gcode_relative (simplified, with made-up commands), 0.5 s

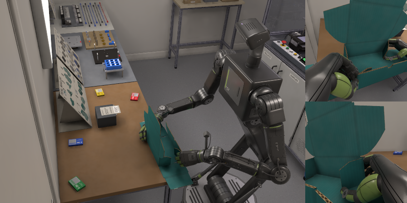R 493 -82 17, 19 84 -51, 87 10 49, 58, tips 31 18 123, 21 90 125, 4 91 125, -12 85 122, -27 87 109. L 377 104 54, -3 -70 -71, -100 3 1, 0, tips 10 -46 118, 20 -59 123, 4 -59 122, -12 -61 122, -27 -63 109. Base. Camera 899 1186 1278, -24 -76 -60, -96 27 4

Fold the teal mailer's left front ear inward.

T1 G91 G1 X0.0 Y0.0 Z0.0 A0.0 B0.0 C0.0 S70.6
T2 G91 G1 X-0.3 Y0.0 Z-0.1
T2 M100 (thumb) 0.5 -8.4 -3.4
T2 M100 (index) 0.1 5.9 -2.0
T2 M100 (middle) -0.1 6.1 -0.3
T2 M100 (ring) 0.0 3.9 0.1
T2 M100 (little) 0.0 4.0 0.0
